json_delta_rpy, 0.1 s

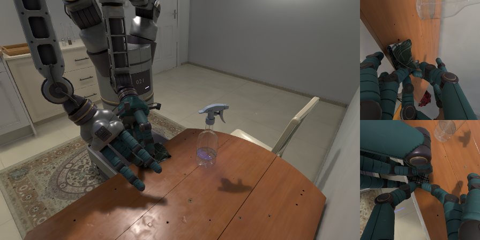R 619 -399 824, 36 44 -82, 92 -32 23, 16, tips 0 -27 231, 37 149 219, 0 17 233, -37 148 219. L 634 -347 850, 84 -29 -46, 44 -14 89, 0, tips 0 12 233, 37 -124 232, 0 -15 237, -37 -124 232. Camera 1115 -720 1354, -56 64 -53, 74 67 2

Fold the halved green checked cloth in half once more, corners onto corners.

{"right": {"position": {"x": 0.6, "y": 0.0, "z": -0.2}, "rotation": {"roll": 0.1, "pitch": 2.0, "yaw": 0.5}, "grip": 0.00}}
